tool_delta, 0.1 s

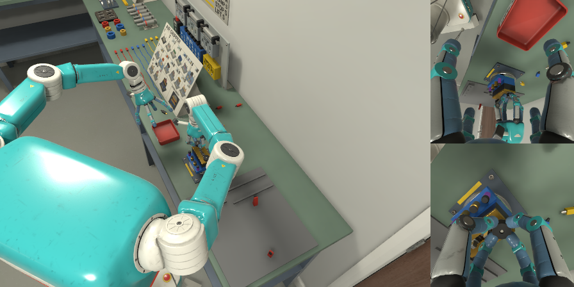R -45 949 777, 0 100 1, 84 -1 54, 19, tips 0 -16 122, 16 0 122, 0 16 121, -17 0 121. L -228 889 869, 37 90 -25, -14 32 94, 126, tips 0 73 123, 73 0 123, 0 -73 123, -73 0 123. Base. Camera 1057, 2 77 63, 100 -3 0

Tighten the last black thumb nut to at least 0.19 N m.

R498499499500500555485t500518490i474500483m499475484r525500484 L500499500 B500500500
